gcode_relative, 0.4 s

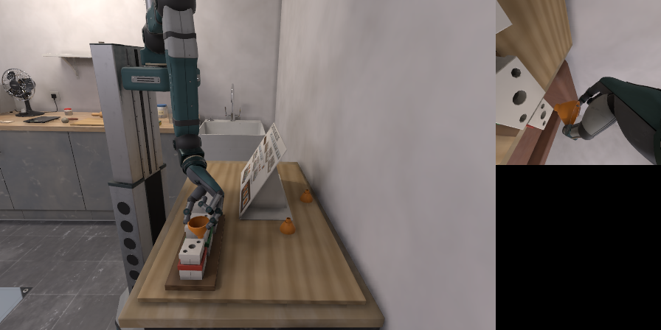R 392 -453 172, -7 -75 -65, 99 -12 3, 30, tips 15 15 124, 15 75 125, 6 45 62. Base. Camera 626 -952 528, -21 91 -36, 97 24 2

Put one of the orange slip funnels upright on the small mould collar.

G91 G1 X-12.7 Y-6.9 Z-9.1 A-3.8 B2.6 C1.1 S14.6
